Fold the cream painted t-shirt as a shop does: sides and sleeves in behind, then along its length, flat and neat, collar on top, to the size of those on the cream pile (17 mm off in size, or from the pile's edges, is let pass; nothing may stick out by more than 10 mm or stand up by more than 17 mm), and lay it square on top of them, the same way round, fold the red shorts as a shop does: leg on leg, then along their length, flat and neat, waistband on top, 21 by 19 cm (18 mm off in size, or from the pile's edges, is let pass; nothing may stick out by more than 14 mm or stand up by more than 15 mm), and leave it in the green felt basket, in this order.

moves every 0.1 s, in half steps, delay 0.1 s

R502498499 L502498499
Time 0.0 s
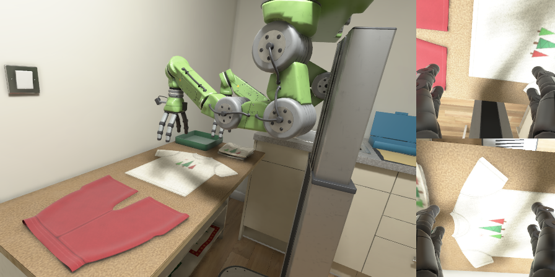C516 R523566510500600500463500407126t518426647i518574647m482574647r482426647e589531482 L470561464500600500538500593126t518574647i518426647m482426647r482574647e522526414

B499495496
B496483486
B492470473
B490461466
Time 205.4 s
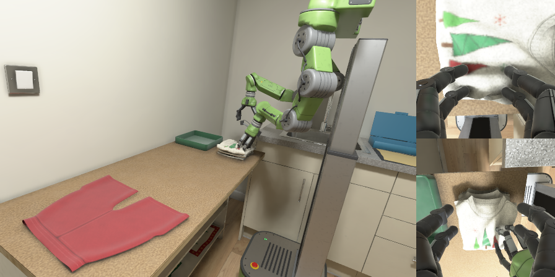C516 R569565601500600500588500452090t518447647i518553647m482553647r482448647e636517566 L563598562471594518552500585050t518533647i518467646m482467647r482533646e596538475

L502488499
L502486499
L501486497
L502484499
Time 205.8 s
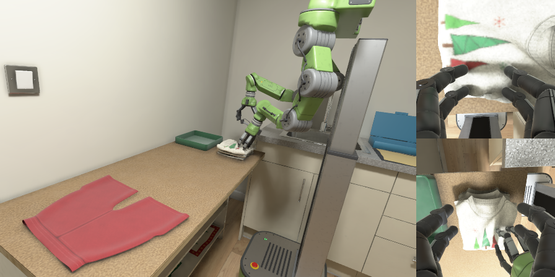C516 R569565601500600500588500452090t518447647i518553647m482553647r482448647e636517566 L563596562471594518552500585050t518533647i518467646m482467647r482533646e596537475

L502482499
L502480499
L501480497
L499478498500498500500
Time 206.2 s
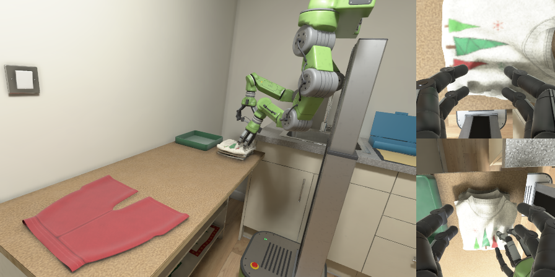C516 R569565601500600500588500452090t518447647i518553647m482553647r482448647e636517566 L563592562471594518552500585050t518533647i518467646m482467647r482533646e596537475

L498478496500496500500
L493476492500490496500t500501500i500499500m500499500
L487474484500484491500
L480472479500478488500t500502500i500498500m500498500r500502500
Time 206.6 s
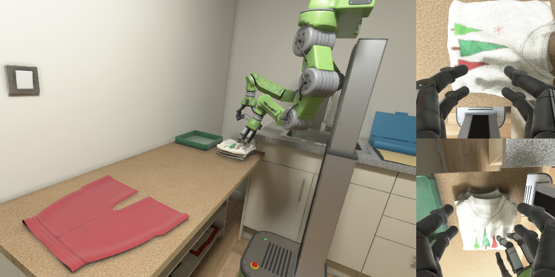C516 R569565601500600500588500452090t518447647i518553647m482553647r482448647e636517566 L562587561472595516548499588051t518534647i518467646m482467647r482533646e596536475

L474472473500472487500
L470472471499466485500t500502500i500497500m500497500r500503500
L469472469500464484500t500502500
L469476469500464487500t500503500i500497500m500497500r500503500
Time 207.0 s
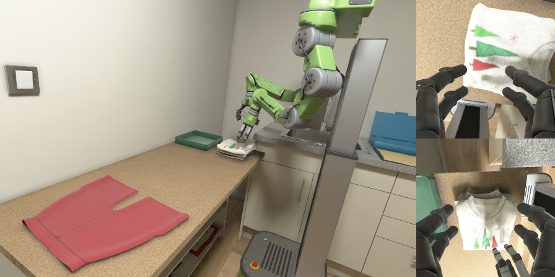C516 R569565601500600500588500452090t518447647i518553647m482553647r482448647e636517566 L558583556478597512531495595054t518535647i518465646m482465647r482535646e596534476

L472480470500466488500
L476484472500468491500t500503500i500497500m500497500r500503500
L477486474501470493500
L479488475499472494500t500503500i500497500m500497500r500503500
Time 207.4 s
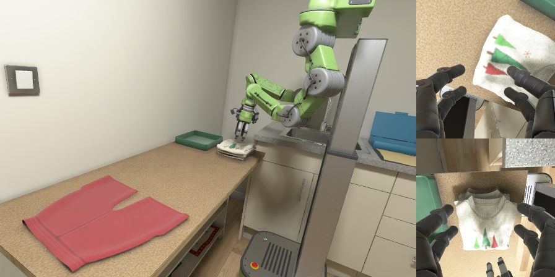C516 R569565601500600500588500452090t518447647i518553647m482553647r482448647e636517566 L551578549485599508504492600060t518539647i518462646m482462647r482538646e595533477

L480488477499472494500
L480488477499470494500t500503500i500496500m500497500r500503500
L479488475500470496500i500497500
L479490475500472496500t500503500i500496500m500496500r500504500
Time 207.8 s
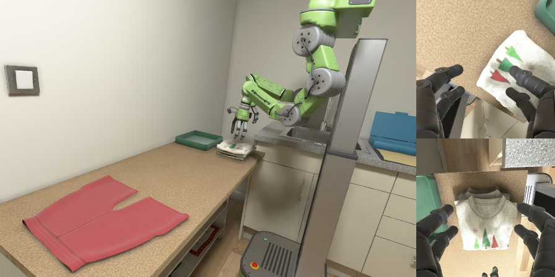C516 R569565601500600500588500452090t518447647i518553647m482553647r482448647e636517566 L547576544489599505483493598067t518541647i518459646m482459647r482541646e594532478

L480490477502472495500
L480490477501470493500t500503500i500496500m500496500r500504500
L480490477499470494500
L480490477500470496500t500504500i500496500m500496500r500504500
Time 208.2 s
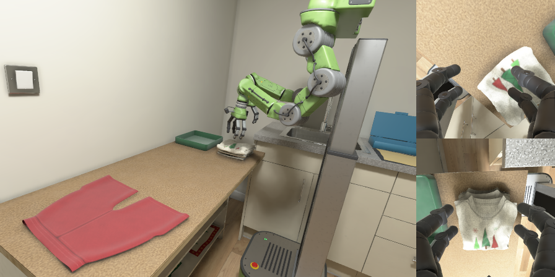C516 R569565601500600500588500452090t518447647i518553647m482553647r482448647e636517566 L543574540491600504465493593072t518544647i518456646m482456647r482544646e594532479

L480490477500470496500
L479492475500470496500t500504500i500496500m500496500r500504500
L479492475498470496500t500503500m500497500
L482494476498470496500t500504500i500496500m500496500r500504500
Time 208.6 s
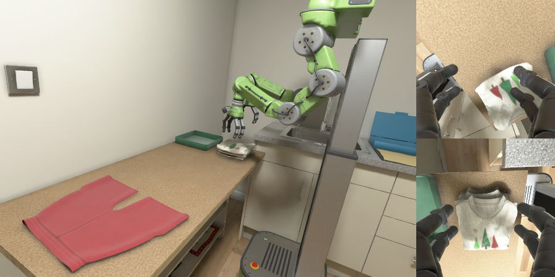C516 R569565601500600500588500452090t518447647i518553647m482553647r482448647e636517566 L538572535495600503443495582081t518548647i518451646m482452647r482548647e592531480

L483494477498470496500
L483494477500470496500t500504500i500496500m500496500r500504500
L483494477500472496500r500503500
L484496479499474498500t500503500i500496500m500496500r500504500
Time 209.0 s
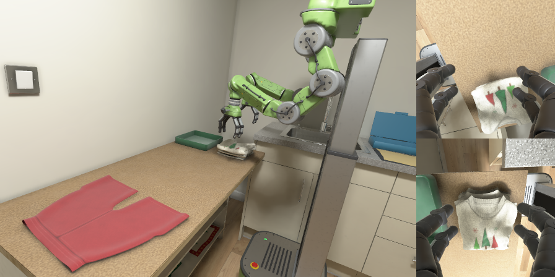C516 R569565601500600500588500452090t518447647i518553647m482553647r482448647e636517566 L534571530498600501427497568089t518553647i518448646m482448647r482552647e591530480

L486498483499476498500t500503500
L489498483499480498500t500503500i500497500m500496500r500504500
L490498485499482498500
L493498488499484498500t500502500i500498500
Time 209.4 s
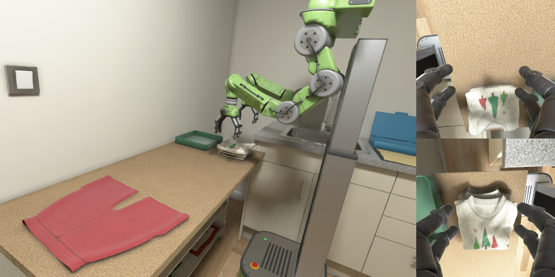C516 R569565601500600500588500452090t518447647i518553647m482553647r482448647e636517566 L531571527499600501417499555096t518556647i518444647m482444647r482556647e589530480

L495498491499488498500i500498500
L496498493499492498500m500499500r500501500
L498500496498494501500
L501500497
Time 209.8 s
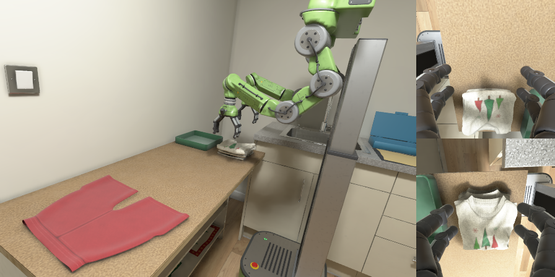C516 R569565601500600500588500452090t518447647i518553647m482553647r482448647e636517566 L530571525500600500413500549099t518558647i518443647m482443647r482557647e589530481

hold
hold
hold
R504500498500502500500t500507500i500495500m500495500r500504500
R506500494501506502500t500513500i500489500m500490500r500510500
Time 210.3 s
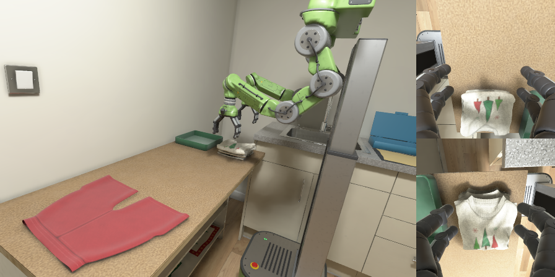C516 R570565601500600500588500452088t518448647i518552647m482552647r482448647e636517566 L530571525500600499412500548099t518558647i518442647m482443647r482558647e589530481

R510502490501510502500i500488500m500489500r500511500
R513504486501514502500i500488500m500489500r500511500
R517504482499520503500t500503500i500488500m500488500r500511500
R520506478499524503500t500503500i500488500m500488500r500512500
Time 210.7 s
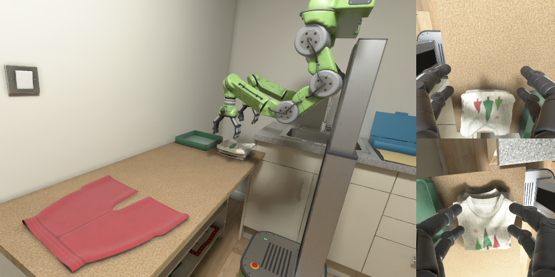C516 R571565599499600501584501445064t518459647i518540647m482540647r482459647e638518564 L530571525500600499412500548099t518558647i518442647m482443647r482558647e589530481

R524510473499530503500t500506500i500488500m500488500r500512500
R527512470500534504500t500511500i500489500m500488500r500512500
R528514469500536504500t500512500i500495500m500494500r500506500
R530516468500536504500
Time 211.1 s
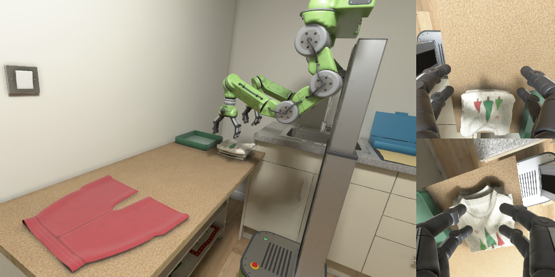C516 R577568593496600501567504426039t518470647i518526647m482525647r482474647e647522560 L530571525500600499412500548099t518558647i518442647m482443647r482558647e589530481

R528516467500536504500t500507498i500488497m500488497r500512497
R526516468500536504500t500503500i500497500m500498500r500503500
R527518470498536505500t500506499i500493498m500492498r500508498
R525518471498536505500t500514496i500484494m500484494r500516494
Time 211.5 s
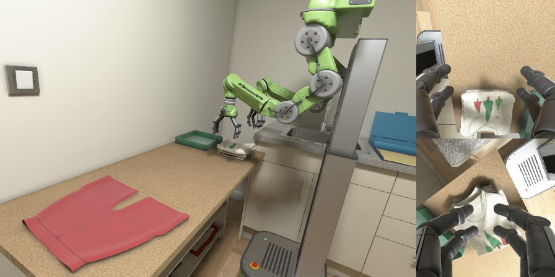C516 R582571587492600503545506411027t518477646i518520646m482520646r482480646e656525557 L530571525500600499412500548099t518558647i518442647m482443647r482558647e589530481

R523520471498534505500t500500501i500503501m500503501r500497501
R521520472498532505500t500496501
R521520475498532505500
R519520476498530505500
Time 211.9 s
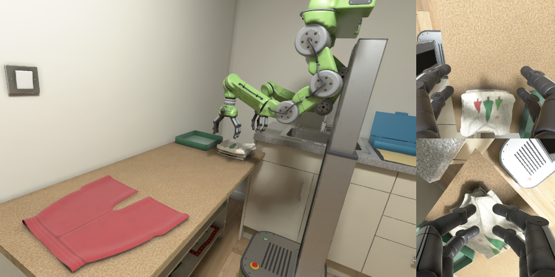C516 R586575581489599505523507403027t518478646i518521646m482521647r482479647e665528555 L530571525500600499412500548099t518558647i518442647m482443647r482558647e589530481

R517522477498530505500m500502500r500498500
R515522478498528505500
R514522479498528505500
R512522480499528507500
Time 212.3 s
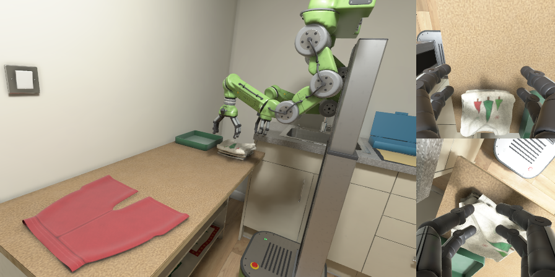C516 R589580577487599506502506400029t518477646i518522647m482523647r482477647e671529555 L530571525500600499412500548099t518558647i518442647m482443647r482558647e589530481

R510524481499526507500
R508524482498524505500
R508524485498524505500
R506526485498524505500
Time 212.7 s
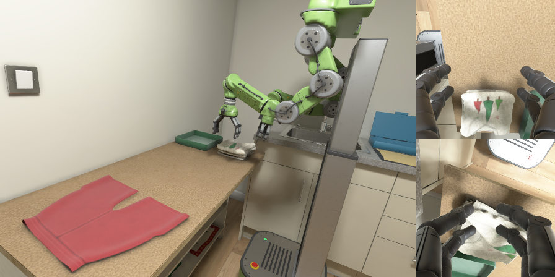C516 R591585574484598508483506402029t518477646i518523647m482523647r482477647e676529557 L530571525500600499412500548099t518558647i518442647m482443647r482558647e589530481

R503528485499524507500
R503528485498526508500
R504532486498526508500
R504532486498524508500
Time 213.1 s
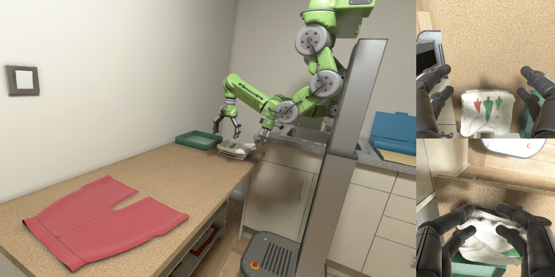C516 R591591571481598511465503406029t518477646i518523647m482523647r482477647e680530560 L530571525500600499412500548099t518558647i518442647m482442647r482558647e589530481

R502534487498520508500
R501532490498516508500
R503530494498512505500
R503526494499508503500
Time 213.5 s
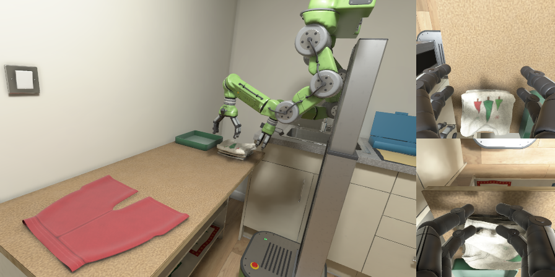C516 R591598569478597512454500411029t518477646i518523647m482523647r482477647e682531562 L530571525500600499412500548099t518558647i518442647m482443647r482558647e589530481

R501524497
R499522498501502502500
R500518500
R500516500500500500500
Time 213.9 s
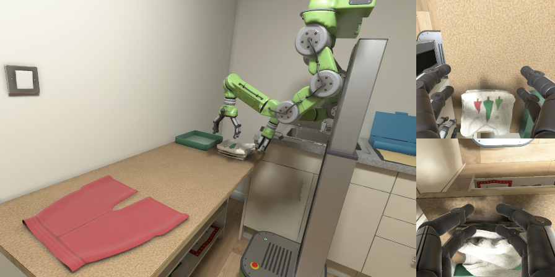C516 R591603569477596513452500412029t518477646i518523647m482523647r482477647e682532563 L530571525500600499412500548099t518558647i518442647m482443647r482558647e589530481

R500512500
R498510501
R500506500
R500504500
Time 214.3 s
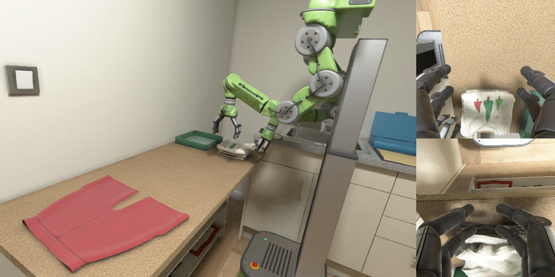C516 R591605569477597513452500412029t518477646i518523647m482523647r482477647e681532563 L530571525500600499412500548099t518558647i518442647m482443647r482558647e589530481

R500502500
R500502500
hold
hold
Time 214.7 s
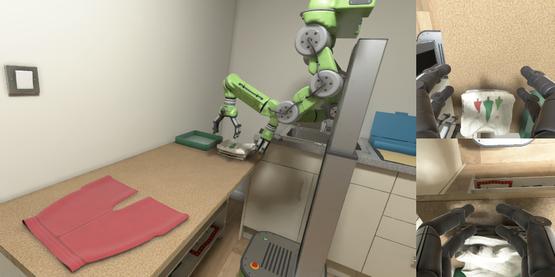C516 R591606569477597513452500412029t518477646i518523647m482523647r482477647e681532563 L530571525500600499412500548099t518558647i518442647m482443647r482558647e589530481

hold
R500498500
hold
R497496499
R496496500
R495494503
R496494505500498500500
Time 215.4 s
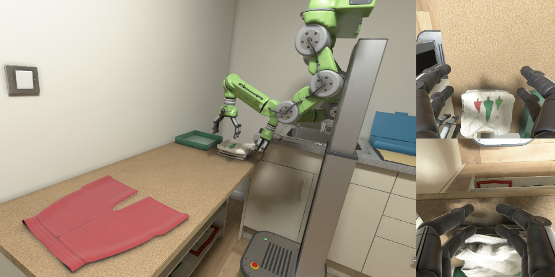C516 R590605569477597513452500412029t518477646i518523647m482523647r482477647e680533562 L530571525500600499412500548099t518558647i518442647m482442647r482558647e589530481

R493496504
R493498504500496500500
R493498504500494500500
R492498507500494500500
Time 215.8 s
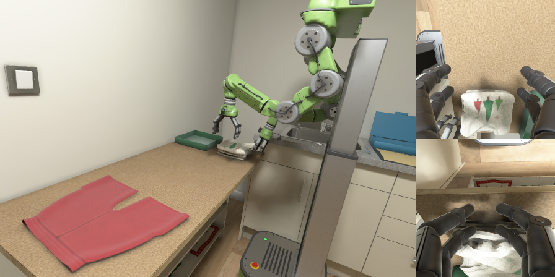C516 R588604570477597512455500411029t518477646i518523647m482523647r482477647e679533561 L530571525500600499412500548099t518558647i518442647m482443647r482558647e589530481

R492500507500494500500
R491500505500494500500
R493500504500494500500
R495498503500494500500
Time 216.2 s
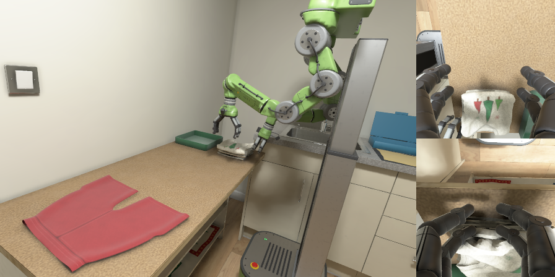C516 R586604571476597511459500409029t518477646i518523647m482523647r482477647e677534560 L530571525500600499412500548099t518558647i518442647m482443647r482558647e589530481

R496498505500494500500
R494498506500496500500
R495500503500496500500
R495500503
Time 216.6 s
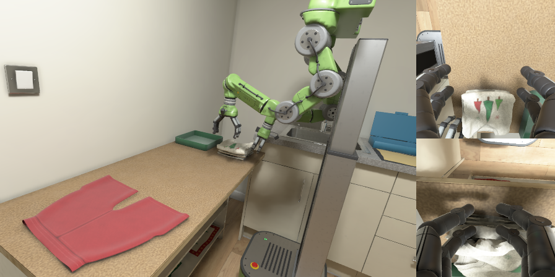C516 R585604572476597510462500407029t518477646i518523647m482523647r482477647e676534559 L530571525500600499412500548099t518558647i518442647m482443647r482558647e589530481

R496500502501498502500
hold
R500500500500498500500
hold
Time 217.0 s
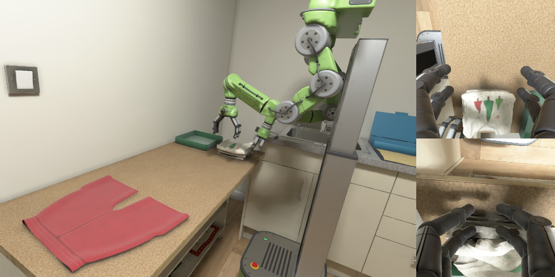C516 R585604573476597510463500407029t518477646i518523647m482523647r482477647e676534558 L530571525500600499412500548099t518558647i518442647m482443647r482558647e589530481

R501500497
R504500495
R512500493500502500500
R518498490500504500500
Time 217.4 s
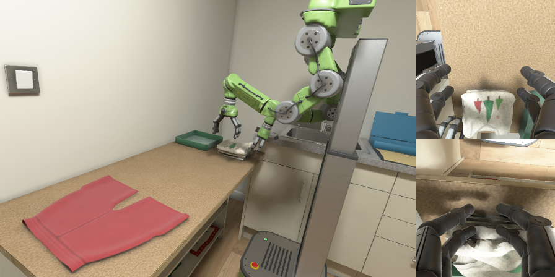C516 R586604572476597510463500407029t518477646i518523647m482523647r482477647e677534559 L530571525500600499412500548099t518558647i518442647m482443647r482558647e589530481

R519498489500506500500
R520500487500508500500
R520500487500508500500
R518498488500508500500
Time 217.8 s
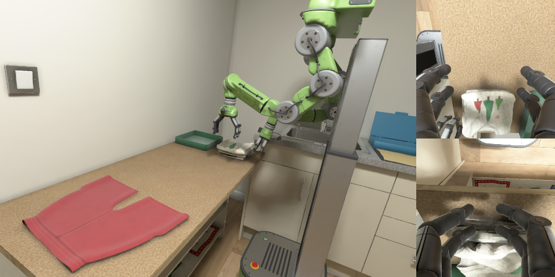C516 R590604570476597511458500409029t518477646i518523647m482523647r482477647e680532561 L530571525500600499412500548099t518558647i518442647m482443647r482558647e589530481

R517492489500508500500
R515488490500508500500
R510486493500506500500
R508490493500506500500
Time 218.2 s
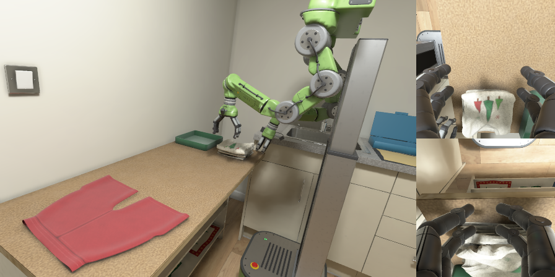C516 R592602568477596512454500411029t518477646i518523647m482523647r482477647e683531563 L530571525500600499412500548099t518558647i518442647m482443647r482558647e589530481

hold
hold
hold
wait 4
R500498500500498500500t500494500i500506500m500506500r500494500
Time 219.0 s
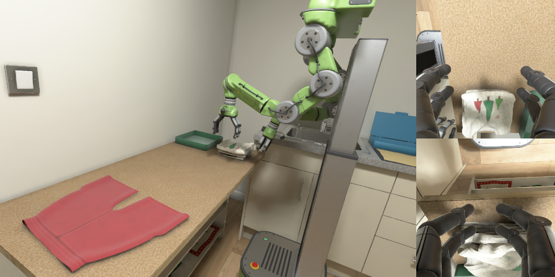C516 R593602568477596513452500412029t518477646i518523647m482523647r482477647e683531564 L530571525500600499412500548099t518558647i518442647m482443647r482558647e589530481

R500496500500496500500t500489500i500512500m500512500r500489500
R499494498502492499500t500486500i500515500m500514500r500486500
R499490498504488500500i500511500
R500488500505484502500
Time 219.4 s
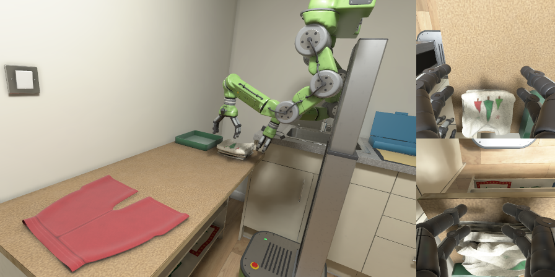C516 R593600568477596513457501410056t518464646i518536647m482535647r482465647e683531564 L530571525500600499412500548099t518558647i518442647m482443647r482558647e589530481

R500484500505480502500
R500482500507476501500
R500480500509472500500
R498482501511470499500
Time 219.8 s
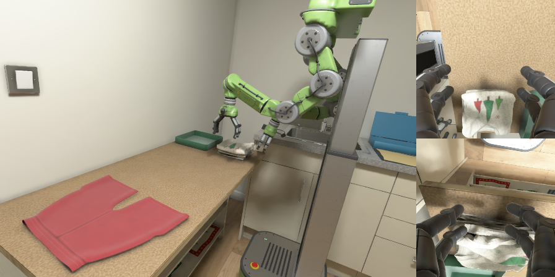C516 R592597568474596513470505405060t518462646i518538647m482537647r482463647e685530565 L530571525500600499412500548099t518558647i518442647m482443647r482558647e589530481

R498482501511472499500
R496484502512472500500
R495484503512472500500
R495486503512470500500e505504504 Le500498500
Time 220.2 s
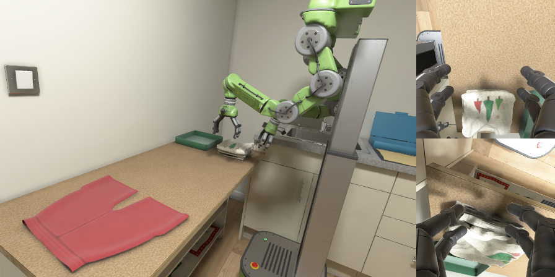C516 R591594568471595515493514401060t518462646i518538647m482537647r482463647e686528566 L530571525500600499412500548099t518558647i518442647m482443647r482558647e589530481

R496490502512470500500e506504506
R496492502514472501500e507500508
R495494503514472501500e505496509
R494496506516472500500
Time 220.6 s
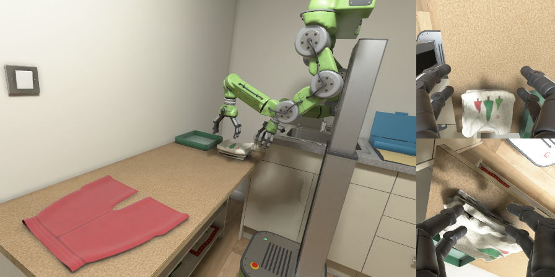C516 R590592569468593517511522403060t518462646i518538647m482537647r482463647e687529567 L530571525500600499412500548099t518558647i518442647m482442647r482558647e589530481

R494500506516470500500
R491500505517468502500
R489500506519468501500
R488498507522470502500
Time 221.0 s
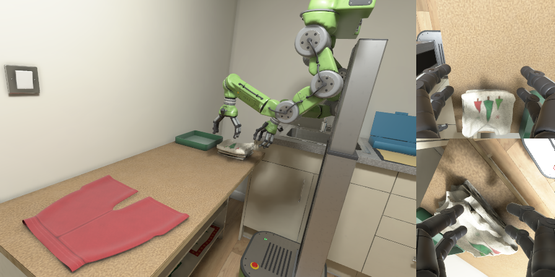C516 R588592571463590521534534412060t518462646i518538647m482537647r482463647e687528568 L530571525500600499412500548099t518558647i518442647m482443647r482558647e589530481

R486498508523468504500
R486498508523468504500
R485500510522470502500
R485500510520472503500
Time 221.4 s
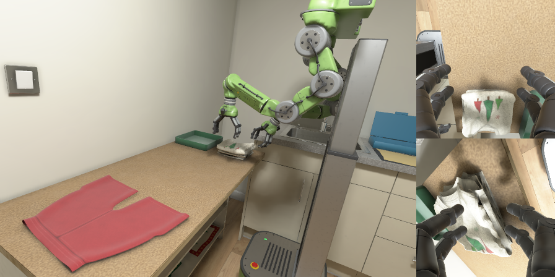C516 R585591573456586526551548429060t518462646i518538647m482537647r482463647e688528570 L530571525500600499412500548099t518558647i518442647m482442647r482558647e589530481

R486500508519472501500
R488498507516476500500
R488498507514478501500
R489500506512482500500
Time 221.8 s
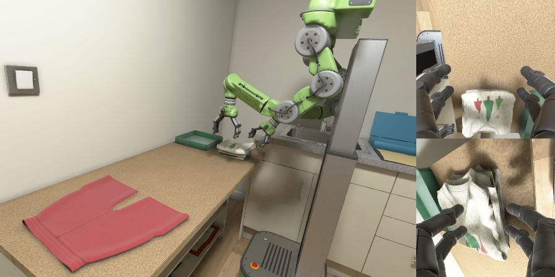C516 R582591574450582527562556445060t518462646i518538647m482537647r482463647e688528569 L530571525500600499412500548099t518558647i518442647m482443647r482558647e589530481

R491502505511484499500
R493506504510486497500
R493508504507488496500
R495510503505490497500
